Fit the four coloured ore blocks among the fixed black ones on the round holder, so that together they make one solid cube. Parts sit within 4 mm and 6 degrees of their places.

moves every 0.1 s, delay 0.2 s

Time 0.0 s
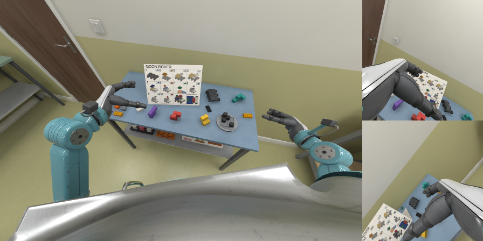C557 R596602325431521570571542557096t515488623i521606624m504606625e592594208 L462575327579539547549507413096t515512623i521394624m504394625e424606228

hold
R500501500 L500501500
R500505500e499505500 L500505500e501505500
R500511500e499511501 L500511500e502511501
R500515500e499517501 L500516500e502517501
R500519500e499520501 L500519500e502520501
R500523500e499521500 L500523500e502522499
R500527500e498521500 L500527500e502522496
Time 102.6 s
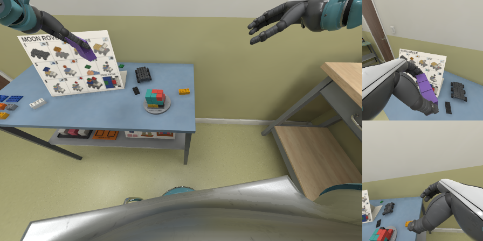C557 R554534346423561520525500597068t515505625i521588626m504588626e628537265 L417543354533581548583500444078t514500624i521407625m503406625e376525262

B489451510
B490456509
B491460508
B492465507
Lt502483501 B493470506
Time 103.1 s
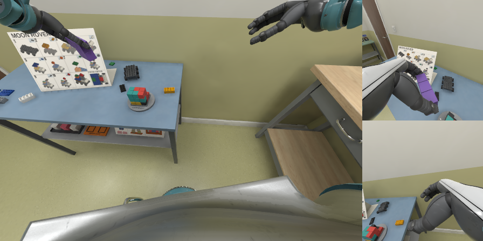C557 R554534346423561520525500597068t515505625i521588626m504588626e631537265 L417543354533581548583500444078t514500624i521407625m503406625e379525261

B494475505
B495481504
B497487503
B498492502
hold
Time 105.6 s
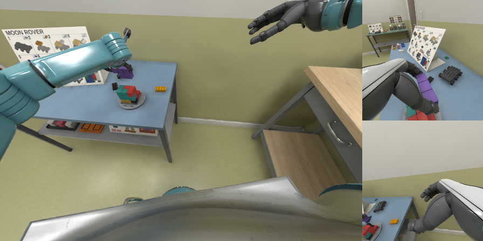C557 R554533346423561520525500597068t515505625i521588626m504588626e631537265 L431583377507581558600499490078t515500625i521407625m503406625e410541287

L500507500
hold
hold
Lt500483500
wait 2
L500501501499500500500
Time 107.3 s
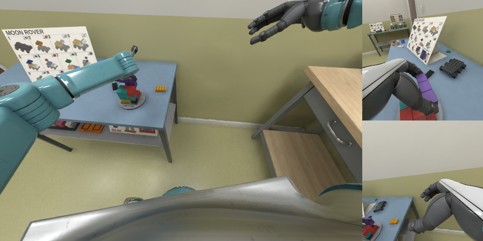C557 R554533346423561520525500597068t515505625i521588626m504588626e632537265 L431597378505583556600500491078t515500624i521407625m503406625e415548288

L500511499
L498509499
L498508499
L498507499
L499505499
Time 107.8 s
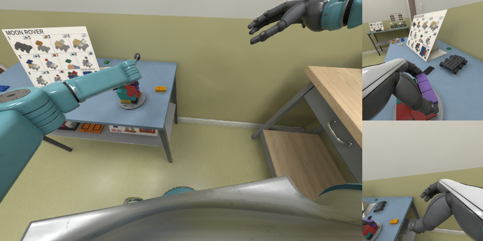C557 R554533346423561520525500597068t515505625i521588626m504588626e632537265 L431604378505583556600500491078t515500624i521407625m503406625e417551288

L499503499
hold
L500501500
hold
hold
Lt501487501i500508501m500505500
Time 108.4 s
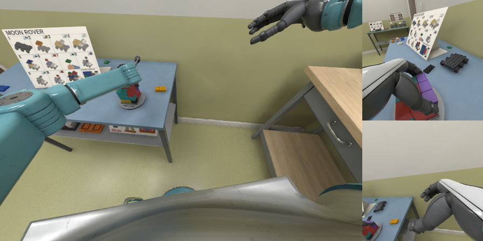C557 R554533346423561520525500597068t515505625i521588626m504588626e632537265 L431606378505583556600500491079t515500624i521407625m503406625e416552288

Lt500496500i500503500m500502500
Lt500501500i500499500m500499500
Lt500501500i500499500m500499500
Lt500501500i500498500m500498500
Lt500502500i500498500m500497500
Lt500505500i500494500m500494500
Lt500506500i500496501m500494500
Li500497501
Li500498500m501498500
L500499500
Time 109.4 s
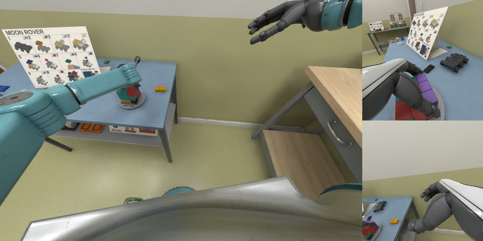C557 R554533346423561520525500597068t515505625i521588626m504588626e632537265 L431606378505583556600500491094t515508624i521399626m503399626e417553288

L500496499
L499490497
L499481495
L499473493
L499466488e484481497
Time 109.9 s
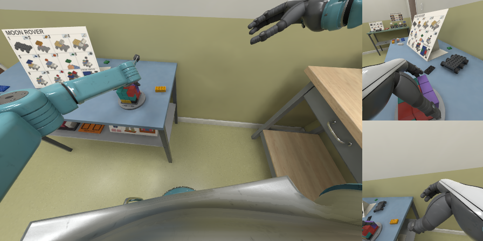C557 R554533346423561520525500597068t515505625i521588626m504588626e632537265 L430604377505583556600500491096t515509624i521398625m504398626e415552288

L498460482e480478495
L498459477e478480492
L498462476499500500500e480482491
L498467478
L498473481
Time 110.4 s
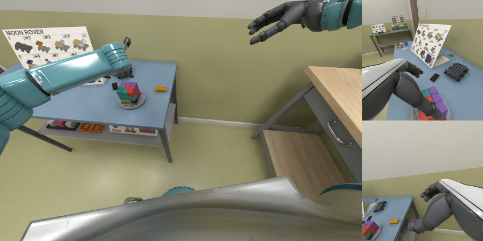C557 R554534346423561520525500597068t515505625i521588626m504588626e632537265 L430583368505583556600500491096t515509624i521398625m504398626e406543285

L498482487
L499490492
L500495497
hold
L500500500
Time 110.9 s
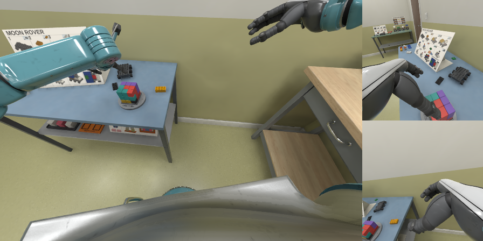C557 R554534346423561520525500597068t515505625i521588626m504588626e632537265 L429573360505583556600500491096t515509624i521398625m504398626e400537282

hold
hold
hold
hold
hold
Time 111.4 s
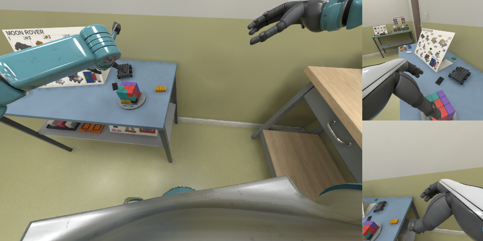C557 R554534346423561520525500597068t515505625i521588626m504588626e632537265 L429573360505583556600500491096t515509624i521398625m504398626e399537282

hold
hold
hold
